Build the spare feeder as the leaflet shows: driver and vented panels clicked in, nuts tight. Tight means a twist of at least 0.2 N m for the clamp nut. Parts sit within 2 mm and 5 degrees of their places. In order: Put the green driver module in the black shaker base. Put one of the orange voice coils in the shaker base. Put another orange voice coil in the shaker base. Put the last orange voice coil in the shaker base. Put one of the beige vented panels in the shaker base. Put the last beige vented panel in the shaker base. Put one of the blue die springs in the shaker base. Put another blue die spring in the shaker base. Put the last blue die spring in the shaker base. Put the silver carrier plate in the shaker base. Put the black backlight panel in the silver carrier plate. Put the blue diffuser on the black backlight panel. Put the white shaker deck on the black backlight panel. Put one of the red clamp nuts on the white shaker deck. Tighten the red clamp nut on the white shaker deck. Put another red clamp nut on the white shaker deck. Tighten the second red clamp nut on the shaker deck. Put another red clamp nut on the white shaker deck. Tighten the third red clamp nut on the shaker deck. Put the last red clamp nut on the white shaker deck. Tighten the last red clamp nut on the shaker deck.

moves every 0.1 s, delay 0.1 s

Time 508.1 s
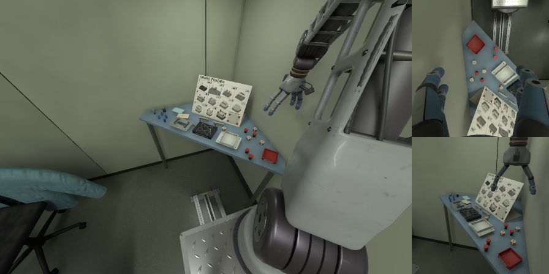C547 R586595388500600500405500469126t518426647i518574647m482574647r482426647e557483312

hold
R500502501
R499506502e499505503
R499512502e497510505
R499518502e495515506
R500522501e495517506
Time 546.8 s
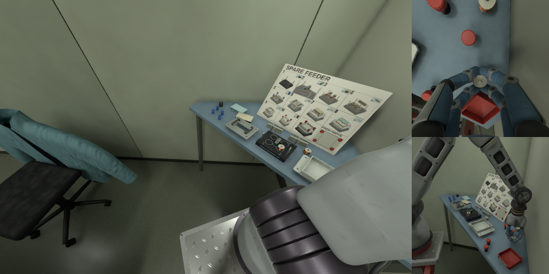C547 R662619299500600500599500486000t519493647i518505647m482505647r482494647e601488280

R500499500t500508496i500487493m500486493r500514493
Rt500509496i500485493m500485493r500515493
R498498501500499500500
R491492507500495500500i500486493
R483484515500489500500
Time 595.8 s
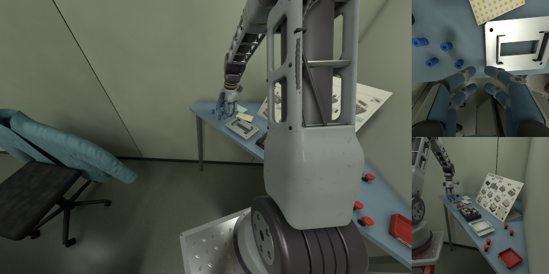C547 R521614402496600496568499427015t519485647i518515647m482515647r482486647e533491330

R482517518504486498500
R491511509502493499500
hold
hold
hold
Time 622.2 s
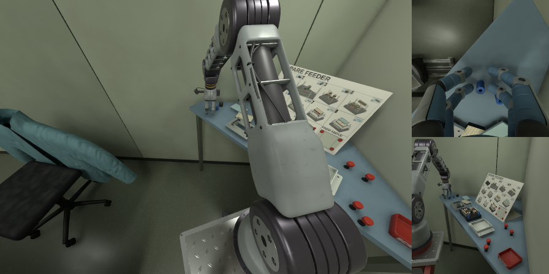C547 R502626426500600500502500600025t518479647i518520647m482520646r482479646e520513348

Rt500505500i500495500m500496500r500504500
Rt500505500i500495500m500496500r500504500
Rt500505500i500495500m500496500r500504500
Rt500505500i500495500m500496500r500504500
Rt500505500i500495500m500501500r500499500
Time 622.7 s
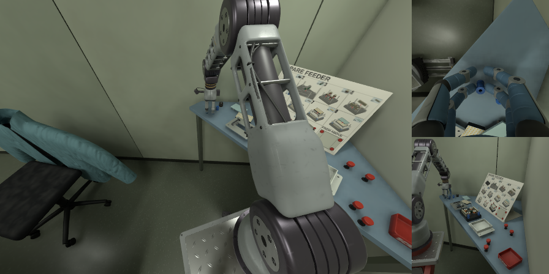C547 R502626426500600500502500600009t518487647i518513647m482515647r482484646e520513348

Rt500505500i500495500m500501500
Rt500505500i500494500
Rt500503500i500497500m500499500r500501500
Rt500503498i500494497m500493498r500507498
Rt500502500i500497499m500498500r500501500
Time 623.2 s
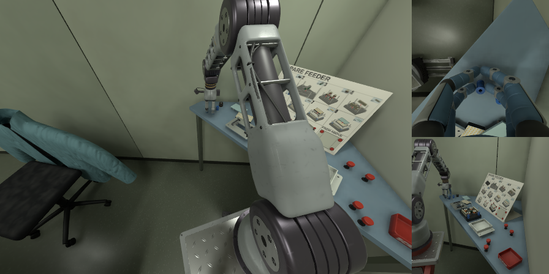C547 R502626426500600500502500600000t518493647i518507647m482516647r482483646e520513348

Rt500502500i500497499m500498500r500501500
Rt500505498i500492497m500493498r500506498
Rt500509496i500487494m500488495r500512496
Rt500510495i500485493m500487494r500513495
hold
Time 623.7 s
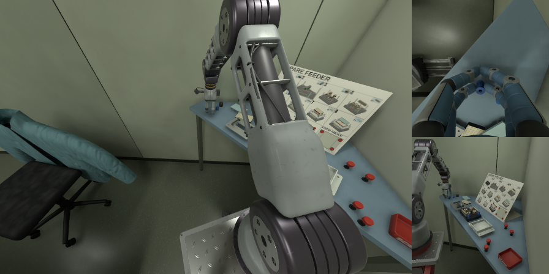C547 R502626426500600500502500600000t518494647i518506647m482514646r482485646e520513348

Rm500488495
hold
R500498500
R501495500
R501488499
R500480499
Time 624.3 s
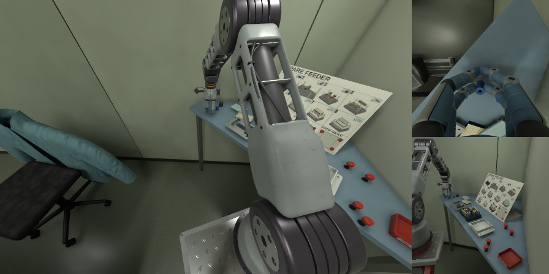C547 R503624426500600500502500600000t518495646i518506647m482513646r482485646e520513348

R499482499
R500491499
R500498500
hold
hold
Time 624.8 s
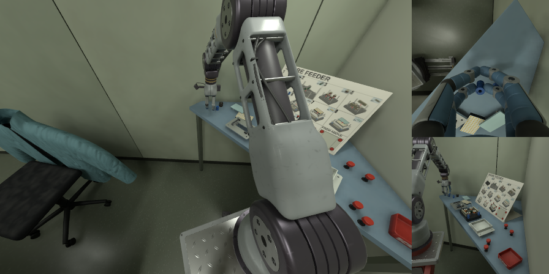C547 R502619426500600500502500600000t518495646i518506647m482513646r482485646e521510345

hold
R507492491
R516484481500501500500
R527481471500502500500
R534486464499503500500
R538486459499504500500
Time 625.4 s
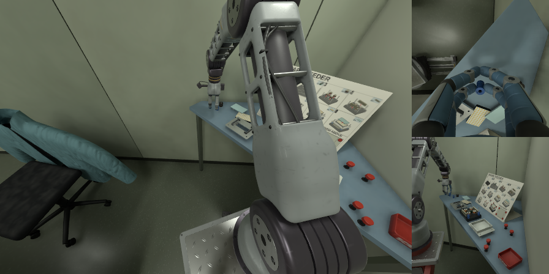C547 R509614419500600500504500600000t518495646i518506647m482513646r482485646e524502340

R538487458499504500500
R539488457499504499500
R539490456499504499500
R540489455499504500500
R540489456499504500500
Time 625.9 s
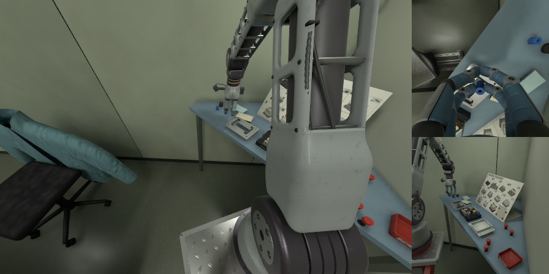C547 R530607397500600499511501599000t518495646i518506647m482513646r482485646e535486323

R540488456499504500500
R539489456498503499500
R539489456499503499500
R536491459499503499500
R528497468499503500500
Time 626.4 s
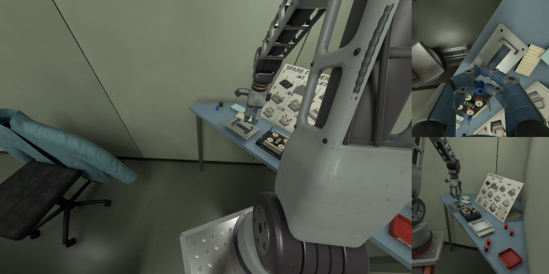C547 R551602374500600498517502599000t518495646i518506647m482513646r482485646e544476305

R518505479
R509506490
hold
hold
hold
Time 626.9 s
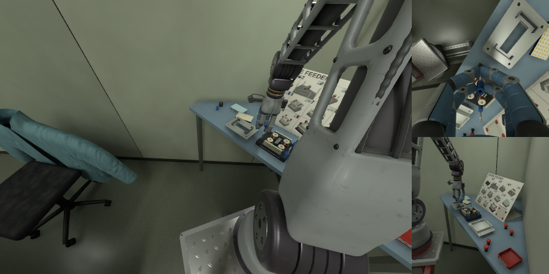C547 R560602364500600498520502598000t518495646i518506647m482513646r482485646e547473299

R499502501
R499503501
R498505500501500500500
R498506499
R499510500
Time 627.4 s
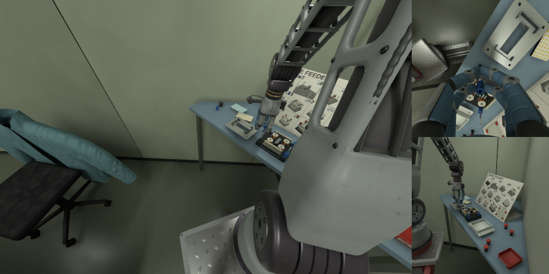C547 R559604364500600498520502598000t518495646i518506647m482513646r482485646e547474300

R500514500
R500517500
R500518499
R500518500
R499518500
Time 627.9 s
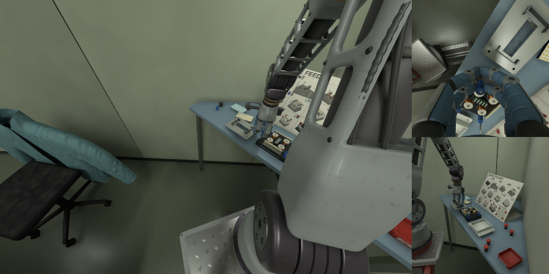C547 R559611364500600498520502598000t518495646i518506647m482513646r482485646e548476305

R498518501
R498517501
R499512501
R500507501
hold
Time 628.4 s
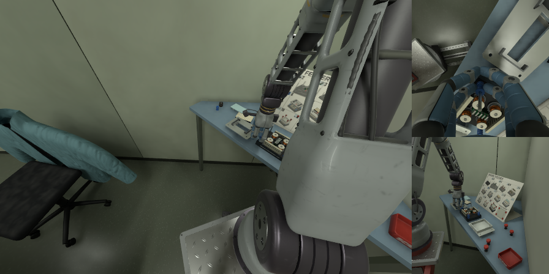C547 R559620365500600498520502598000t518495646i518506647m482512646r482486646e549479312

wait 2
Rt500506496i500489494m500491496r500509496
R501501500t500497499i500500498m500499499r500503499
Rt500487500i500512500m500507501r500495501
Rt500485500i500516500m500510501r500492501
Rt500488501i500514501m500510502r500492501
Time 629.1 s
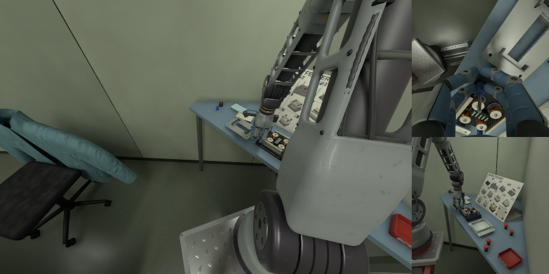C547 R559620365500600498520502598008t518487646i518511646m482515646r482484646e549480312

Rm500505501
Rr500499500
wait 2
R500499500
R500493499
R500483499
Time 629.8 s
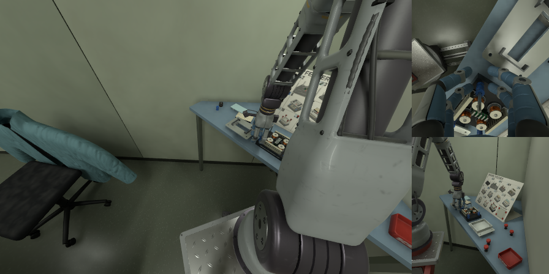C547 R559620365500600498520502598027t518478647i518521646m482522647r482478647e549480312

R495479505
R486484517500498500500
R475492528500496500500
R466499536500495500500
R462504541500495500500
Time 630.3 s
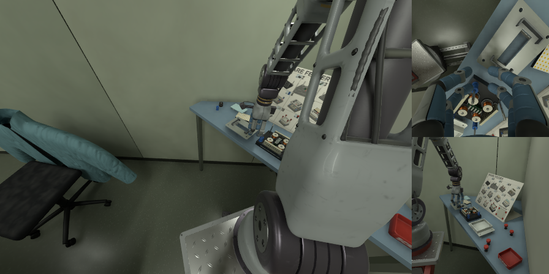C547 R553612371500600499517501599027t518478647i518521646m482522647r482478647e546478310

R462507543500494500500
R463505545501493500500
R465502547501493501500
R467501549501494501500
R469502549501494500500
